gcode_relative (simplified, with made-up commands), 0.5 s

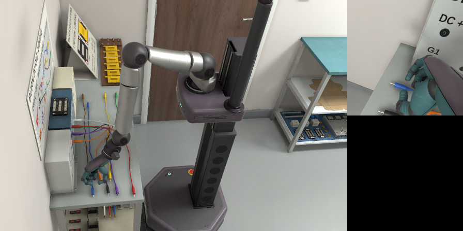R 538 312 38, 0 43 -90, 100 0 -1, 10, tips 17 29 106, 17 66 108, 7 43 74, -10 40 66, -21 39 60. Base. Camera 494 1208 1295, -20 -70 -68, -98 17 11

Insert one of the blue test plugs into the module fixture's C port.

G91 G1 X-0.3 Y0.9 Z-3.1 A-0.2 B0.2 C0.6 S10.7
